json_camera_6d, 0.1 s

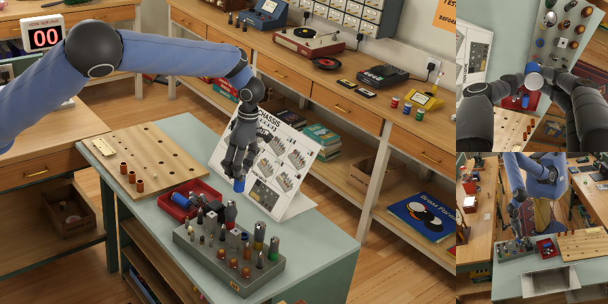R 40 57 1544, -9 86 51, -58 37 -72, 23, tips 0 -23 176, 15 22 178, -15 23 178. Base. Camera 1127, 6 -84 -53
{"arm": {"position": [0.040, 0.057, 1.544], "rotation": [0.809, 0.360, -0.465, -0.582, 0.370, -0.724], "gripper": 0.023, "thumb": [0.000, -0.023, 0.176], "index": [0.015, 0.022, 0.178], "middle": [-0.015, 0.023, 0.178]}, "base": [0.000, 0.000, 0.000]}

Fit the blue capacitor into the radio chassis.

{"arm": {"position": [0.054, 0.104, 1.527], "rotation": [0.809, 0.354, -0.469, -0.582, 0.368, -0.726], "gripper": 0.008, "thumb": [0.000, -0.002, 0.168], "index": [0.015, 0.005, 0.172], "middle": [-0.015, 0.006, 0.172]}, "base": [0.000, 0.000, 0.000]}
